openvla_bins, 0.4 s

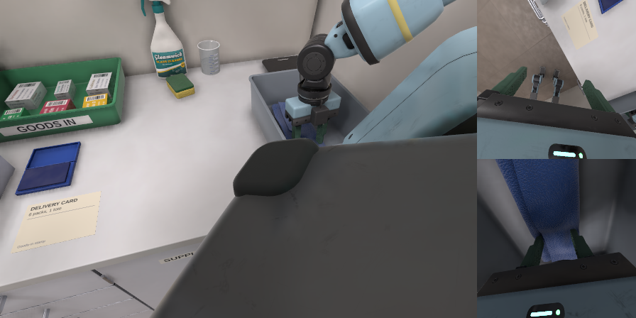R 177 -46 600, 10 74 67, 96 -24 12, 53. L -305 38 200, 0 66 75, 50 -65 57, 110. Camera 448, 0 -66 -75

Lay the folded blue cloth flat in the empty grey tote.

128 110 109 128 128 128 124 128 128 128 128 128 128 255
